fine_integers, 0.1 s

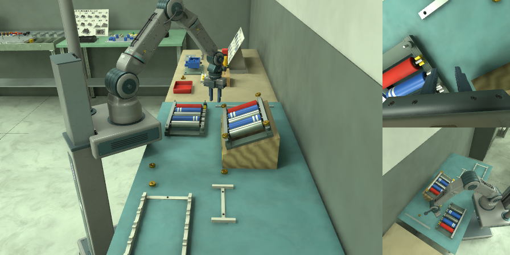R 570 57 951, 0 0 -100, 50 -87 0, 34. Base. Camera -359 -1313 1637, 44 77 -46, 86 -51 -3
57032,5658,95094,-30345,-8090,-34,3436,0,0,0

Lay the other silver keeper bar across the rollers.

61328,7222,94811,-31260,-3104,-29,3436,-5,0,1
